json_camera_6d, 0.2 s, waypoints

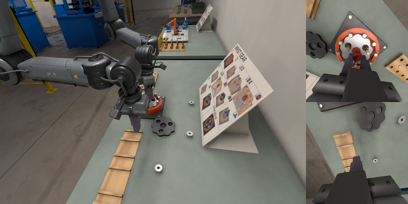R -56 86 544, 8 80 59, 98 5 -19, 0. L -20 -33 777, 8 80 60, -29 -55 78, 27. Base. Camera 506, -7 -80 -59
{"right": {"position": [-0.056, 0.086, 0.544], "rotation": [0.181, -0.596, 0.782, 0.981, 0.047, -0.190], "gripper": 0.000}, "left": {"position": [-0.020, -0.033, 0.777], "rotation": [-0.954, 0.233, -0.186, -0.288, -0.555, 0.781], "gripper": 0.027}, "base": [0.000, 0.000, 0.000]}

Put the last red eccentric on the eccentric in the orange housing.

{"right": {"position": [-0.056, 0.086, 0.544], "rotation": [0.181, -0.596, 0.782, 0.981, 0.048, -0.190], "gripper": 0.000}, "left": {"position": [-0.018, -0.023, 0.785], "rotation": [-0.955, 0.232, -0.186, -0.288, -0.554, 0.781], "gripper": 0.000}, "base": [0.000, 0.000, 0.000]}
